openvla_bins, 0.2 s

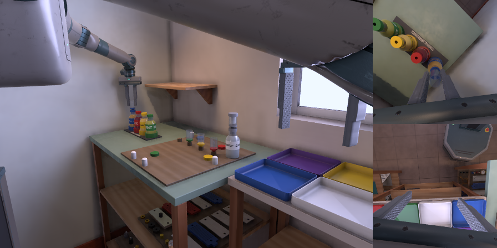R 245 11 457, 3 97 23, -43 -19 88, 128. L -335 -124 1454, 2 97 23, -100 1 7, 32. Base. Camera 374, -3 -97 -23

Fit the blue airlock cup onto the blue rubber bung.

128 128 128 128 128 128 255 128 128 128 128 128 128 54 128 128 128
